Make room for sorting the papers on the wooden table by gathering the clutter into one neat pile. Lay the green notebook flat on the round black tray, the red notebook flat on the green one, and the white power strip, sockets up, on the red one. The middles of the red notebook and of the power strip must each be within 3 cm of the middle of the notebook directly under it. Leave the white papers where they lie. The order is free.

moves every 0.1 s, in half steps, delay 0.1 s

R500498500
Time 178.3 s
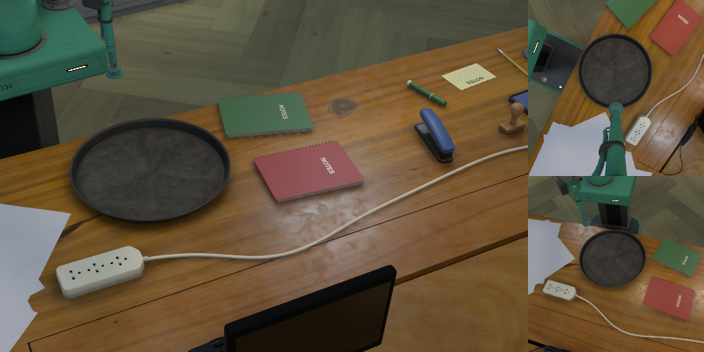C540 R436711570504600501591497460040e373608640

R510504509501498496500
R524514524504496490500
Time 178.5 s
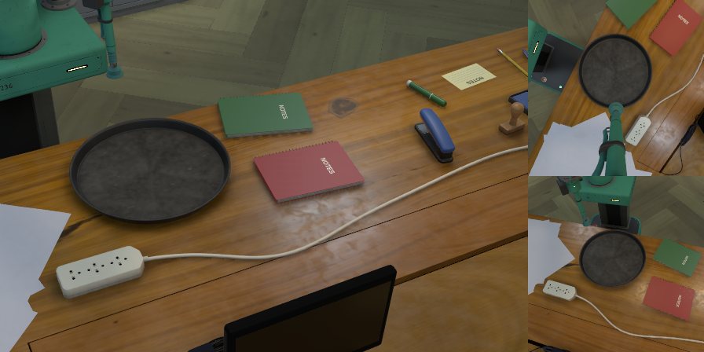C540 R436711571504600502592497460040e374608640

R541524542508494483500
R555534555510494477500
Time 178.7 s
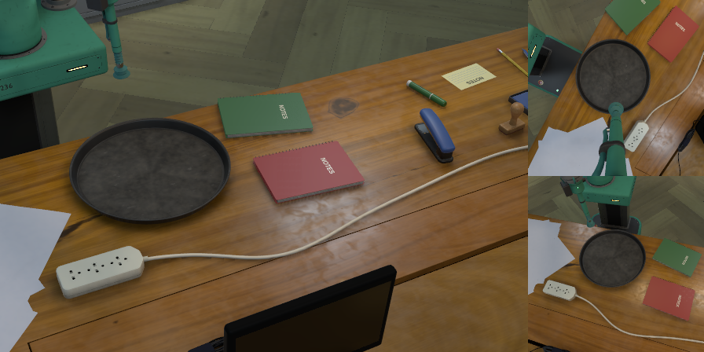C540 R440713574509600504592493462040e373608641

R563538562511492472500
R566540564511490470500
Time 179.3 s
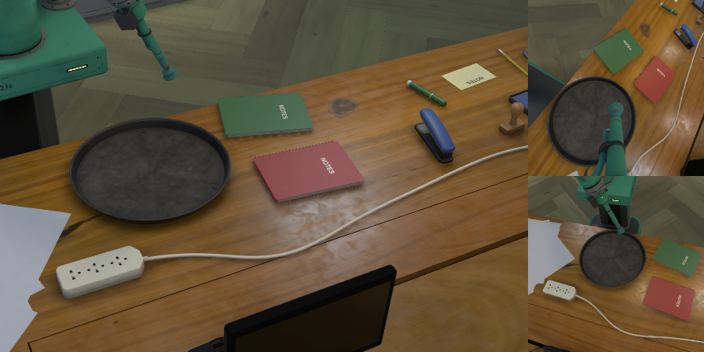C540 R463728597540590518589467469040e375610642

R564544563508492470500
R566546562508492470500
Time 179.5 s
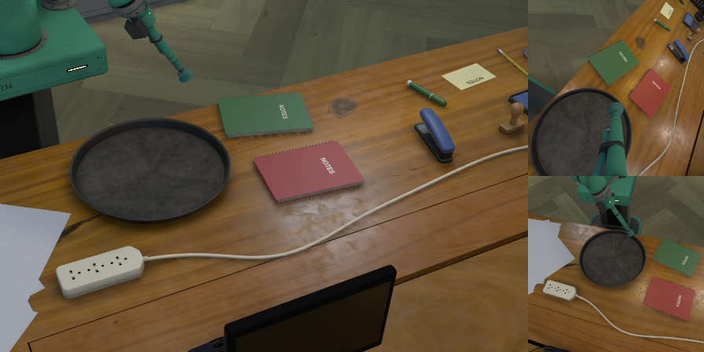C540 R469732602546586521587461470040e376611641

R564550560509492475500
R563552562506492484500
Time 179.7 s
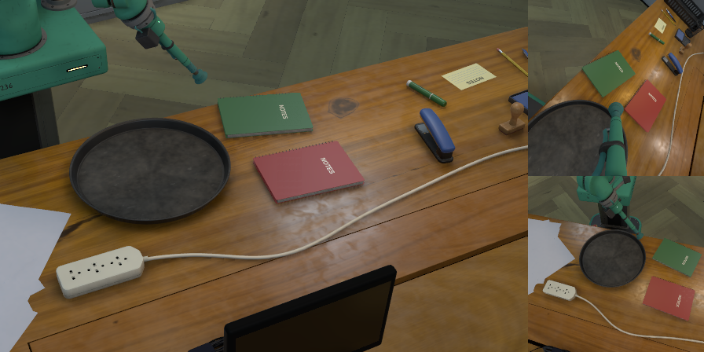C540 R478739611554580526583453471040e381615638

R563552562503490497500
R561552560498490509500
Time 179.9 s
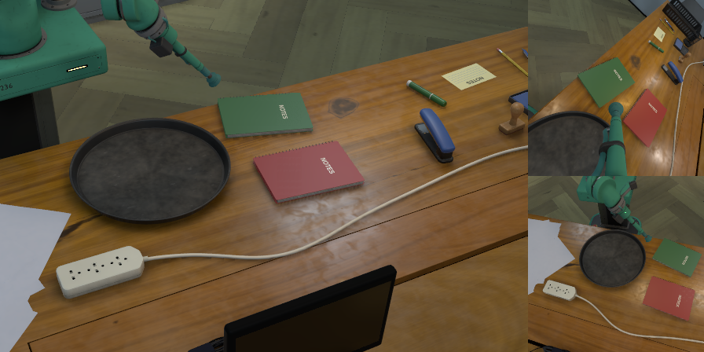C540 R485745618554579529584452474040e388618636

R560556559497490516500
R560558559493490520500
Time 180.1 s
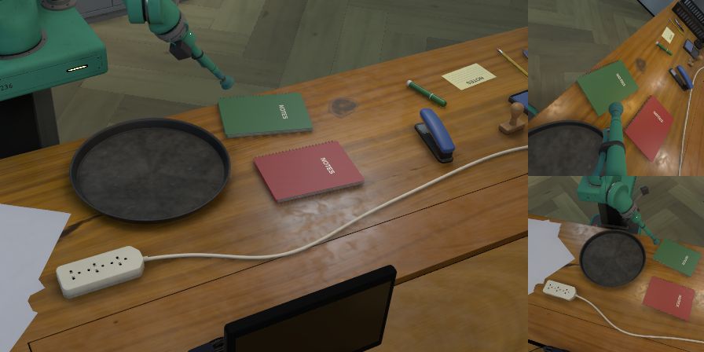C540 R491751624548583530588457478040e396620636

R558560555491490522500
R557558554491490522500
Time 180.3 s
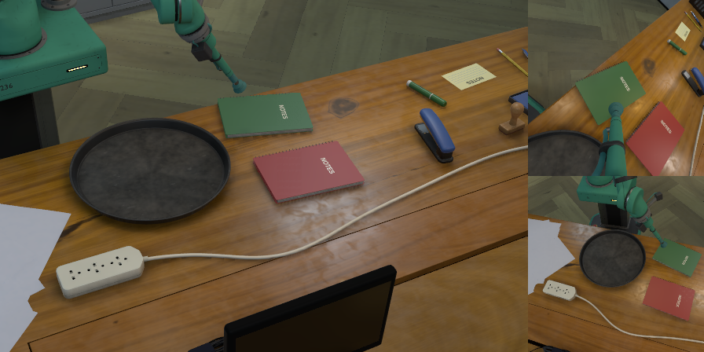C540 R496757629541586529591463482040e401622637

R549552547494490519500
R538542539495492514500
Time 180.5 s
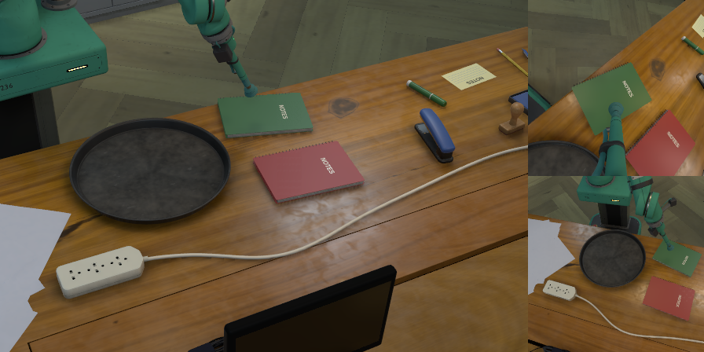C540 R503763635532590528595470487040e410626638

R521526524498496509500
R509508508
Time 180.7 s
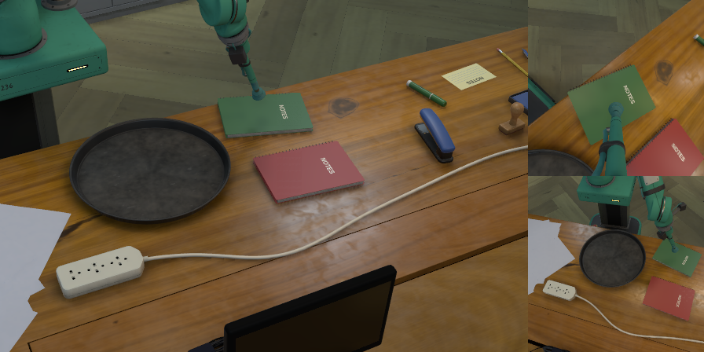C540 R506768639526593527596475490040e418631639

R499498499500500500500
hold
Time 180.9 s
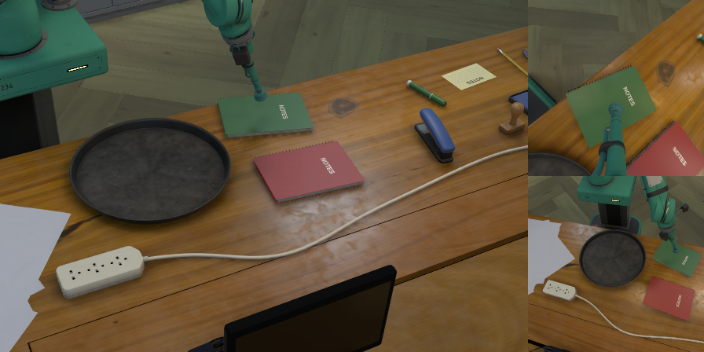C540 R507768639526593527597476490040e419632639

hold
R499498501
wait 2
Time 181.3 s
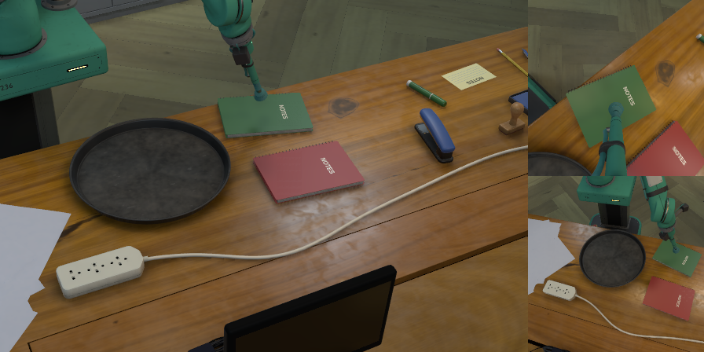C540 R507768639526593527597476490040e419632640

R497496500
hold
R497496500
hold
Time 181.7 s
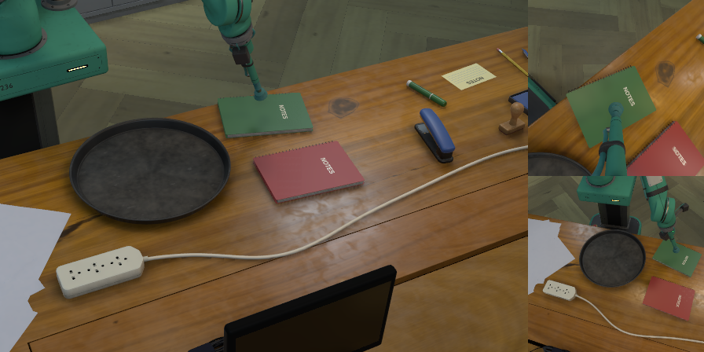C540 R507768640526593527597476490040e419632640

hold
R502506504493500505500
R505518510487500512500
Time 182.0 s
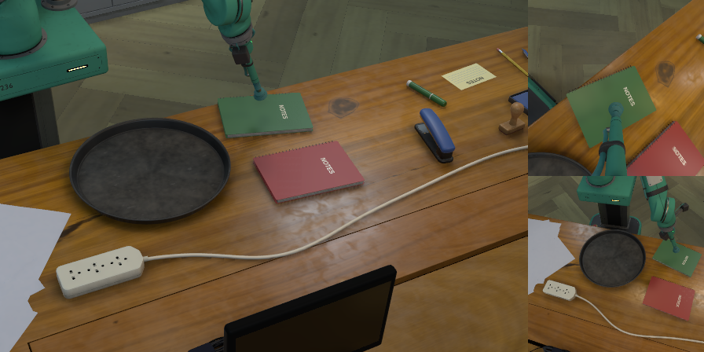C540 R507768640525593527597476490040e419632640

R509528514481500518500
R509534514478500521500
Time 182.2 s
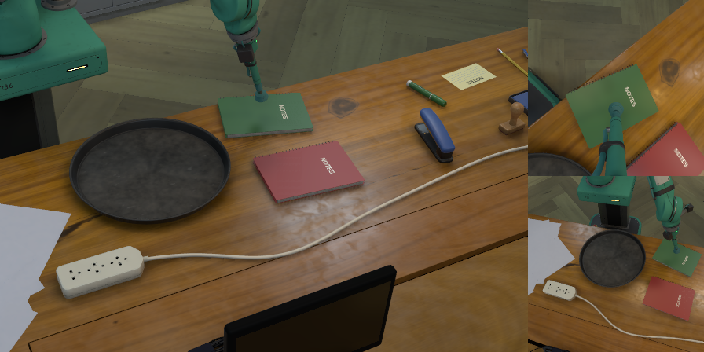C540 R508772641518597519598483492040e424634643

R506536511478500521500
R503536505478500521460
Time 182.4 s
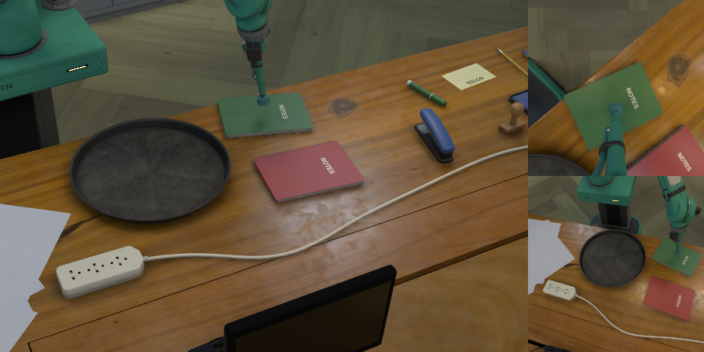C540 R509775643512598513599489493040e427636645

R501528501481500518500
R499524501487500512500
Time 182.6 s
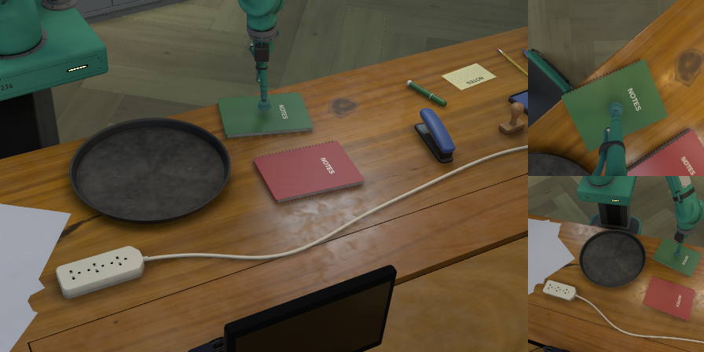C540 R510780643502600504600498493040e433642649

R499520501492500506500
R497520500
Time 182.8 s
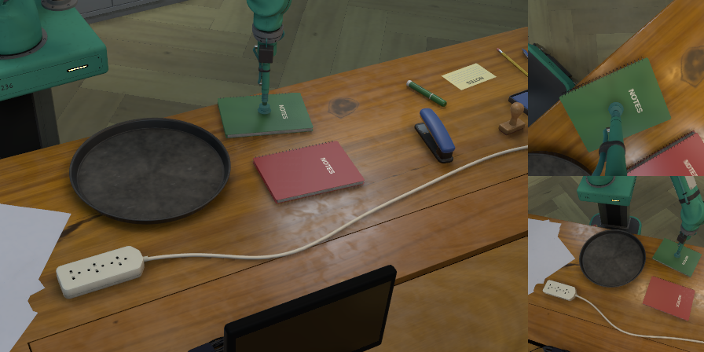C540 R510782643500600501600500494000e435644650

R499512499
hold
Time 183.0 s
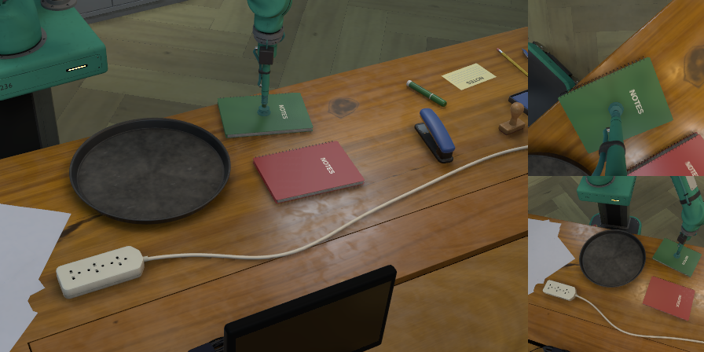C540 R509783643500600500600500493000e436645651

R499502499
R499488499
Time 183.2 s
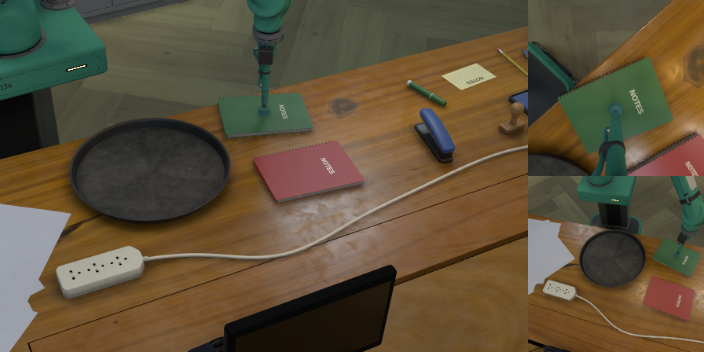C540 R509783643500600500600500493000e436645651

R499466499
R503442500
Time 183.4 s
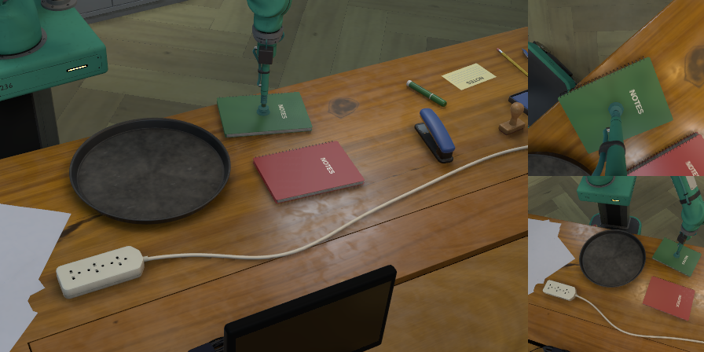C540 R509782643499600500600500493000e436645651

R503432500
R500436500
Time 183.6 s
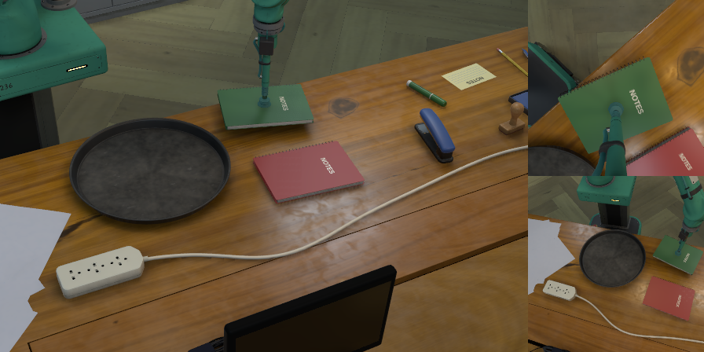C540 R509773643500600500600500494000e432640651

R499448499
R500464497
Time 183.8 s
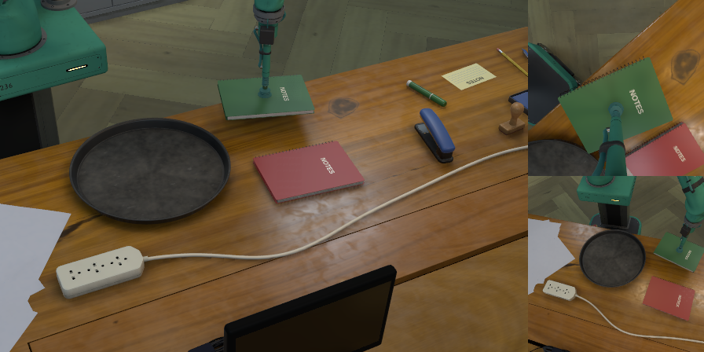C540 R509767643500600500600500493000e430637651

R501482499
hold
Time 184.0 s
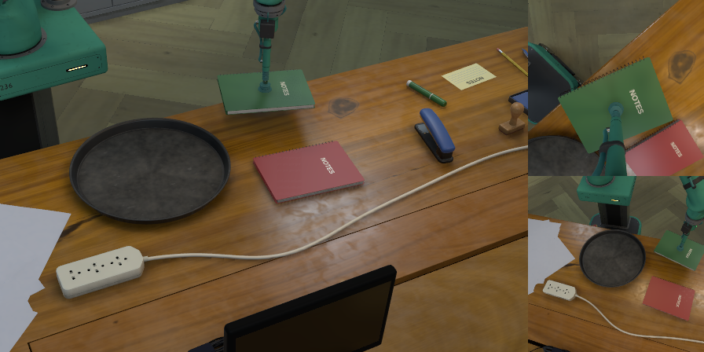C540 R509766643500600500600500494000e429637651

R500498500
hold
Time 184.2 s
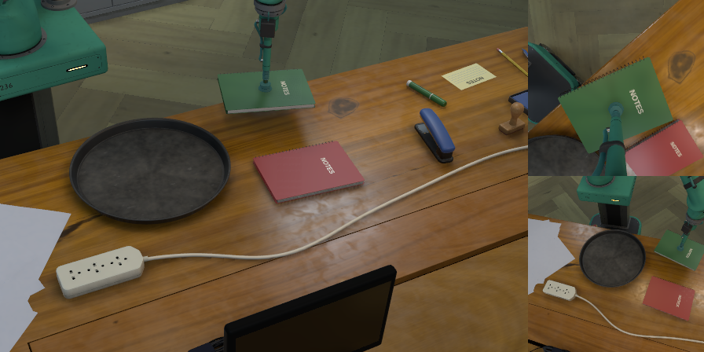C540 R509765643500600500600500494000e429637651

hold
hold
R500498497
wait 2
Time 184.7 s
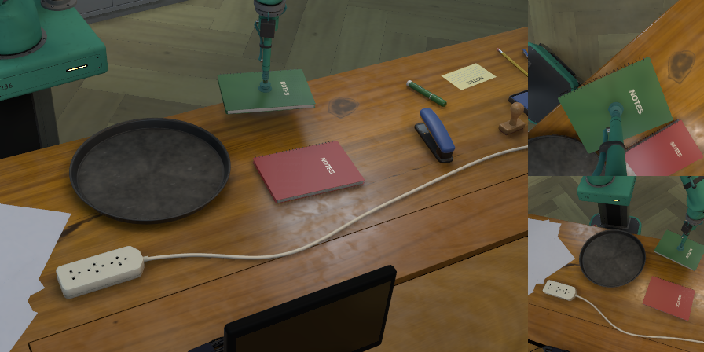C540 R509766643500600500600500494000e429637651

hold
R482496481500506500500
R460496461500512500500
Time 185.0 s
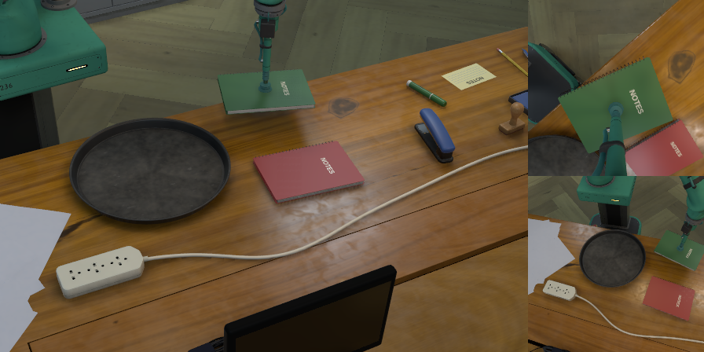C540 R509766643500600500600500493000e429636651

R439494445501518499500
R427494435500522500500
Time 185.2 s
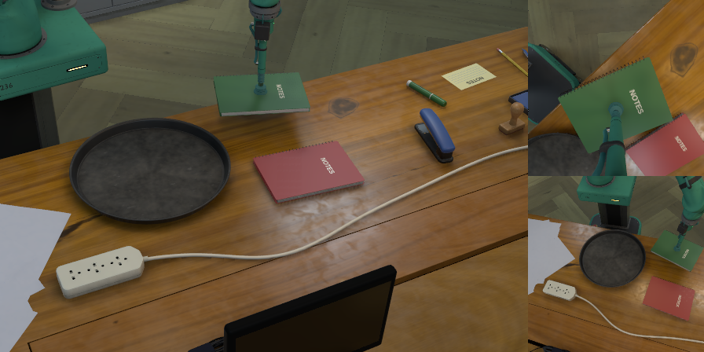C540 R504766638500600500599500487000e424633648

R421494429499524501500
R420496428499524501500
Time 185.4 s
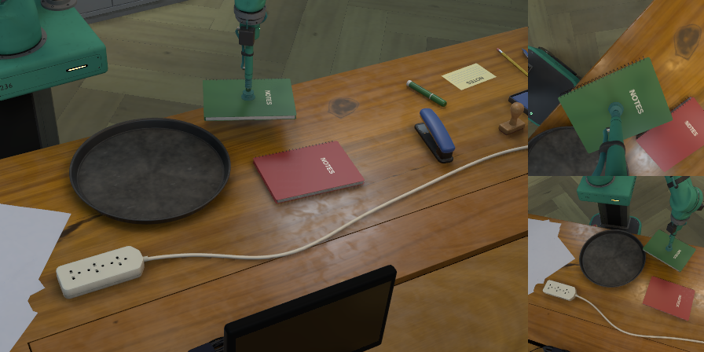C540 R497765632501600500598499481000e422631646

R420498428500524503500
R420496428500524503500
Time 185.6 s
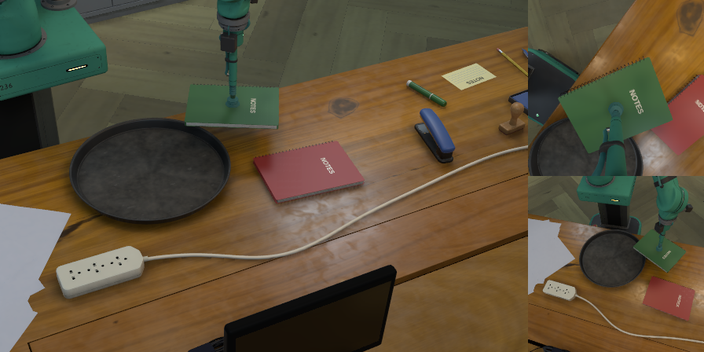C540 R489765624501600500596499472000e416627643

R421496426499524501500
R421496426499524501500
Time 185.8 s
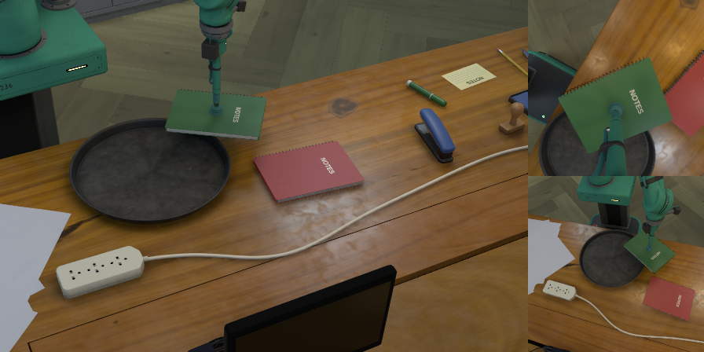C540 R480765616500600501593500463000e411625639

R421498429499524501500
R421500429499524501500
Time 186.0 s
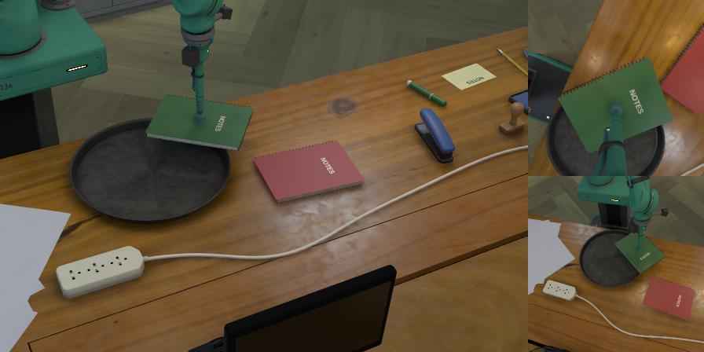C540 R471765608501600501589500454000e406623636

R421506429499524501500
R424518432500524503500
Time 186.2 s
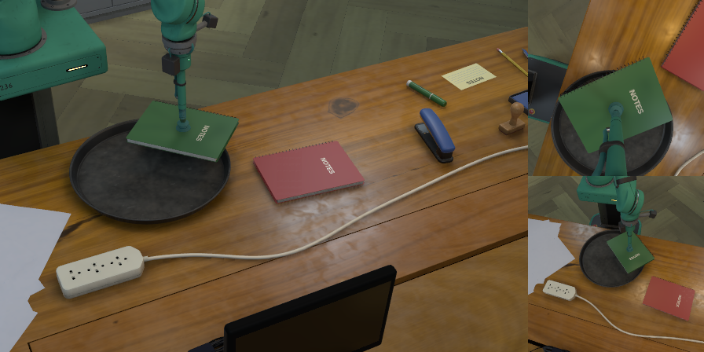C540 R462765600501600500584499446000e402622634

R439540442499518501500
R454558459499512501500
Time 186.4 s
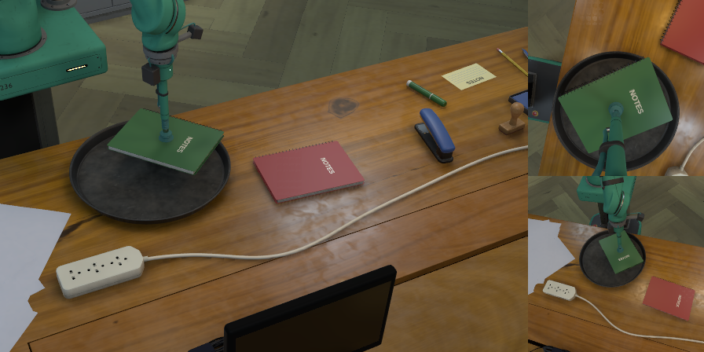C540 R452768590501600501578500437000e399623628

R475558477
R492548491
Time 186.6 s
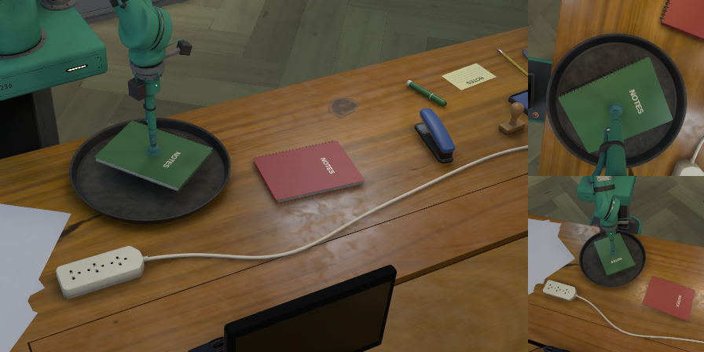C540 R448775587500600501575501434000e401626624

R499534499
R500524500499500499530
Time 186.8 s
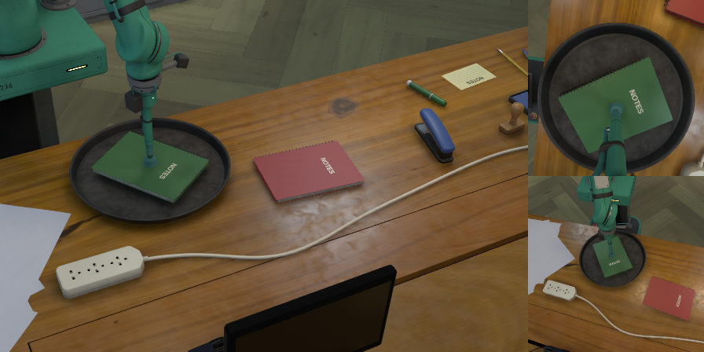C540 R447779586500600500575500434000e402627623

R501510499
R500508500
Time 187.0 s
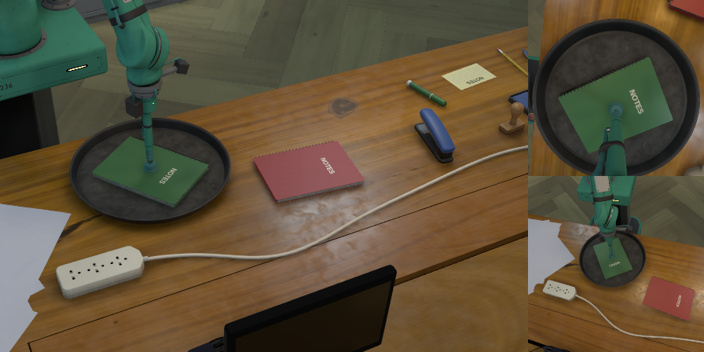C540 R447782586500600500575500434000e403628622

hold
hold
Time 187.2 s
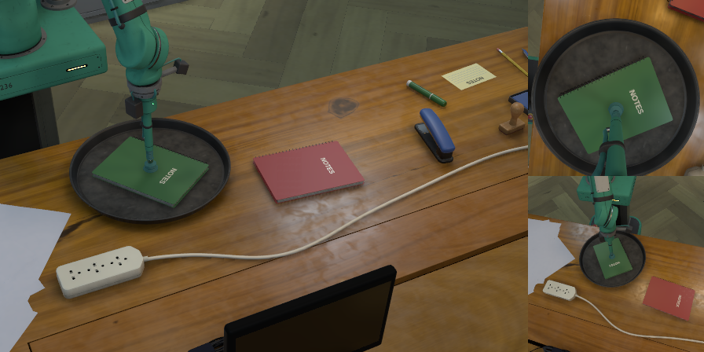C540 R447783586500600500575500434040e403629622

hold
Re508498494
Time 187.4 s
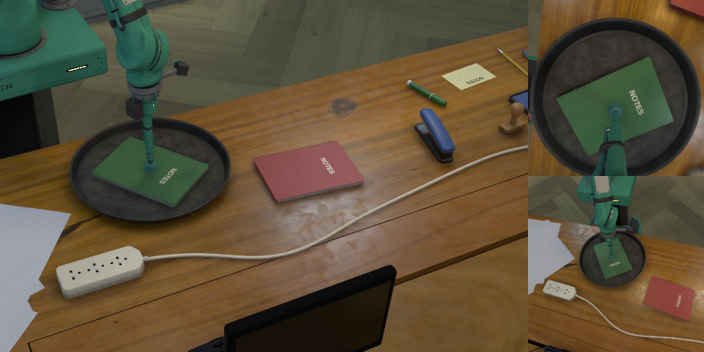C540 R448783586500600500575500434040e403629622

hold
hold
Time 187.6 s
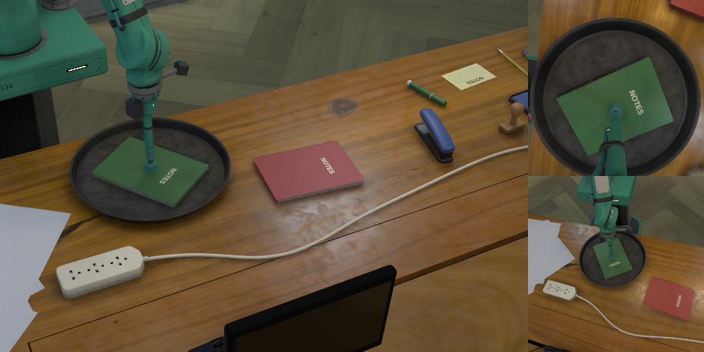C540 R448783586500600500575500434040e403628622

hold
R501474501503500497500
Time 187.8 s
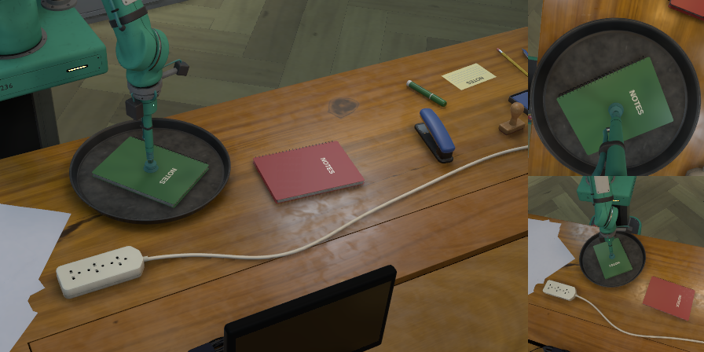C540 R448783586500600500575500434040e403628622

R508446500505500491500
R525422499508500483500
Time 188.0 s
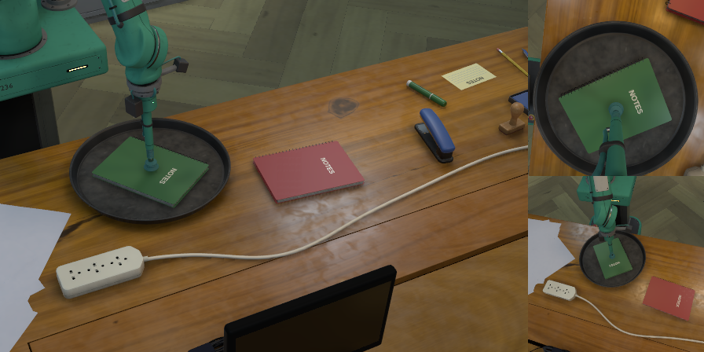C540 R448779586502600501575499434040e402627622

R544414502510500474500
R568428502513500471500
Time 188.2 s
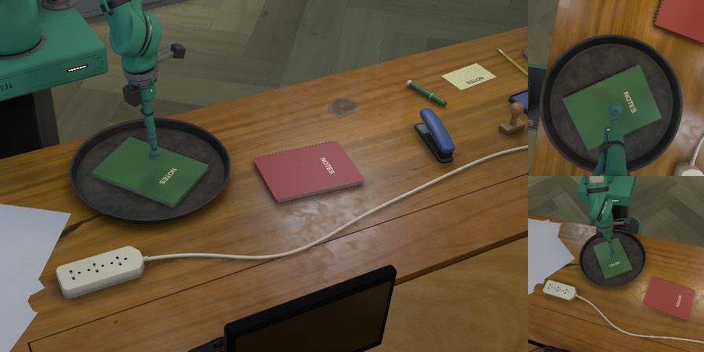C540 R452770586510599504575495434040e397623625

R589450502514500469500
R603474501512500468500
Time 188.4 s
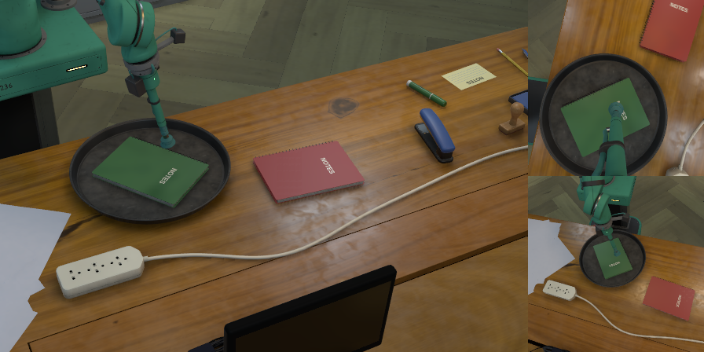C540 R460763587521597509574490434040e394621626

R605488503514500467500
R606494501514500467500
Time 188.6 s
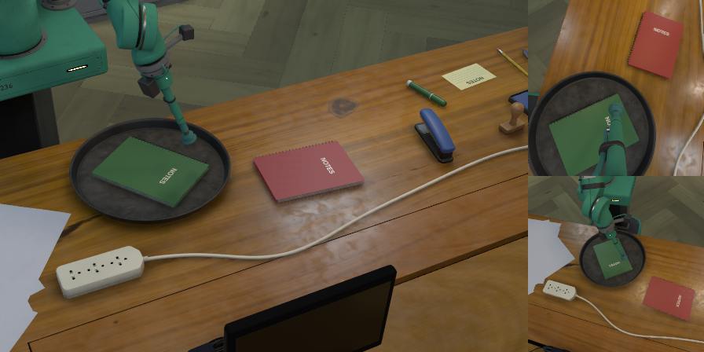C540 R475761587535593515573484433040e397624623

R608496500513500471500
R608498503509500481500
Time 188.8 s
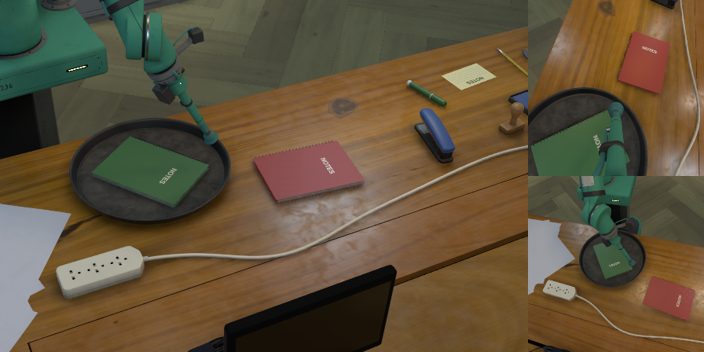C540 R484761587542589518571480432040e399626621

R608500503505500491500
R606504504502500504500
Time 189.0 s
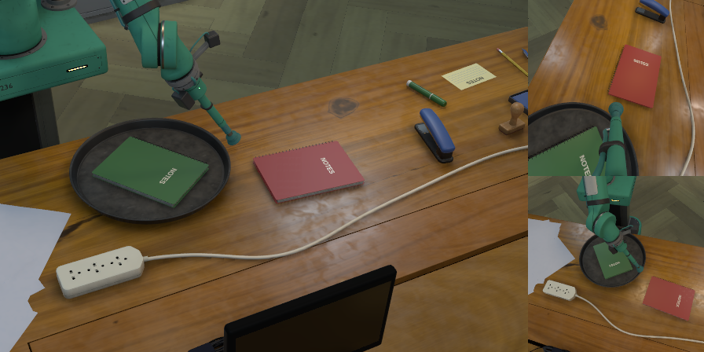C540 R496761588546586521570479432040e404630619

R604510504498500511500
R599516503496500513500
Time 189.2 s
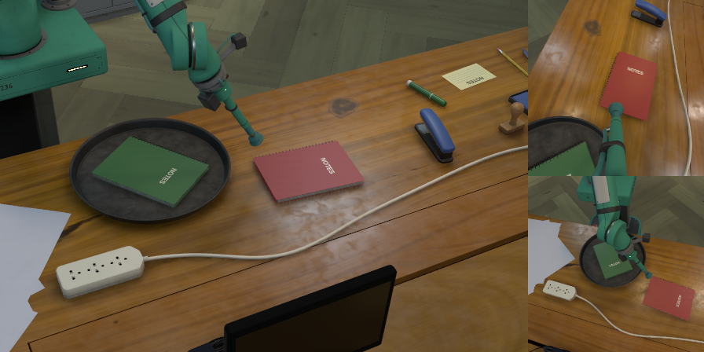C540 R511762588542588521572483432040e416638617

R589520502498500511500
R577522501496500510500
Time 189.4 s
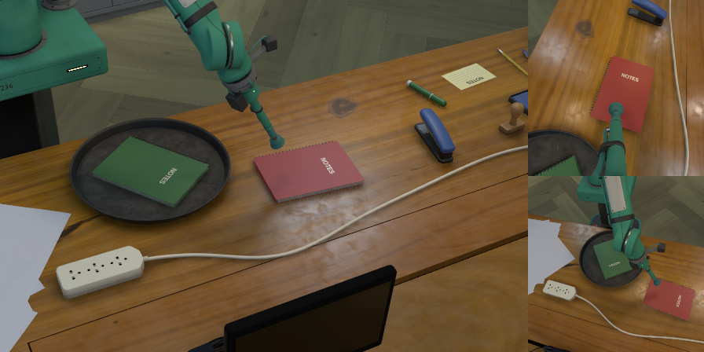C540 R521765588536591521573486433040e424645617

R562522502498500509500
R538514502499500504500
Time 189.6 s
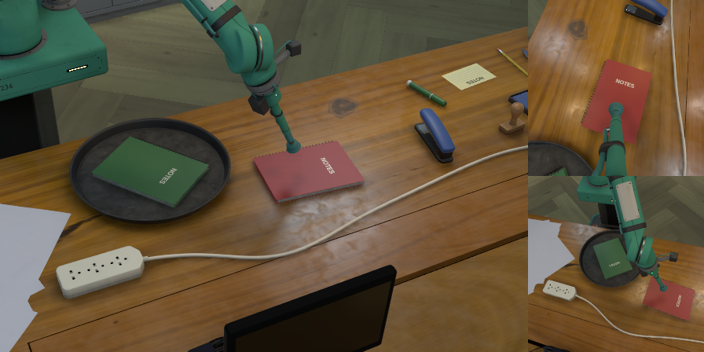C540 R528767589532592520573489433040e430651616

R514504499
R499496499499500499500
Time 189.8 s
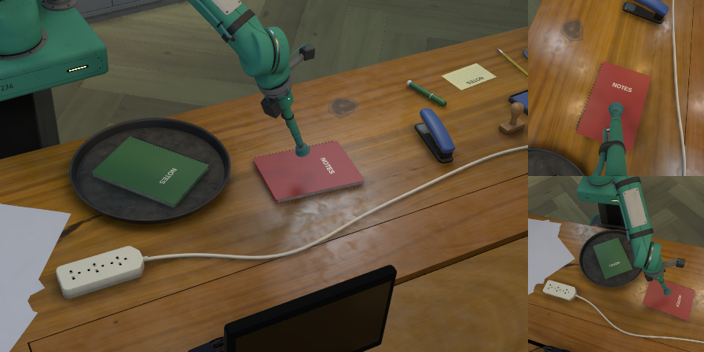C540 R531768589532593520574489433040e432654616

hold
hold
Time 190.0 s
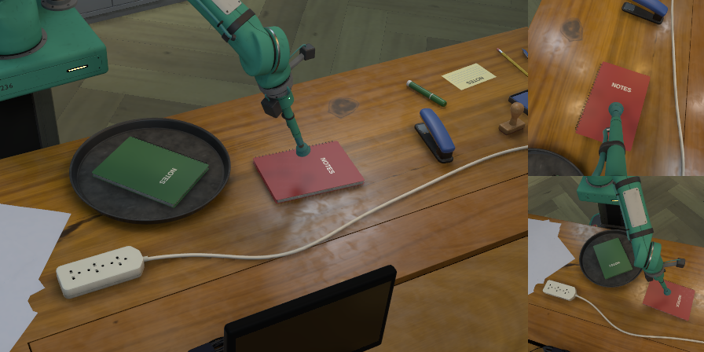C540 R530768589532593520574489433040e431653616

hold
hold
R497496500
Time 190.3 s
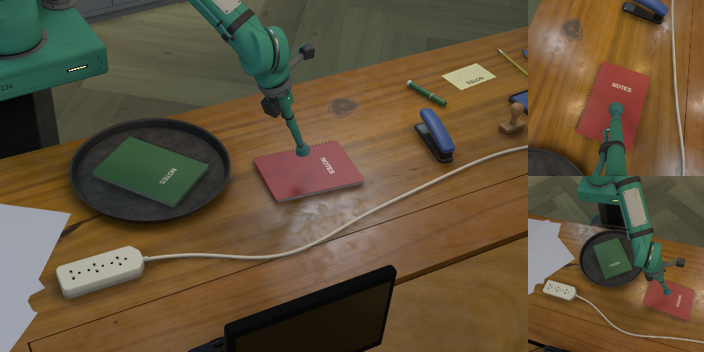C540 R530768589532593519574489433040e431653617

R497494500
hold
hold
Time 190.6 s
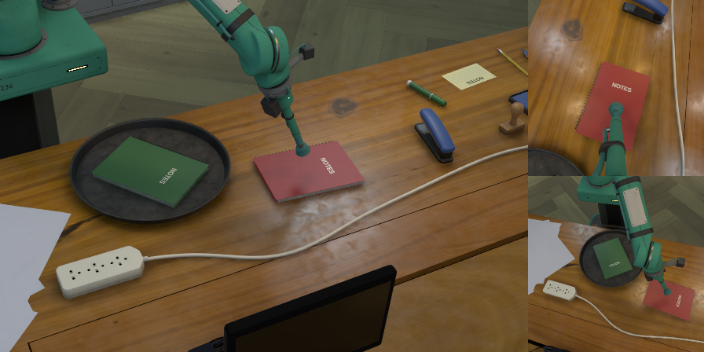C540 R530768589532593519574489433040e431653617

hold
R503506503495500506500
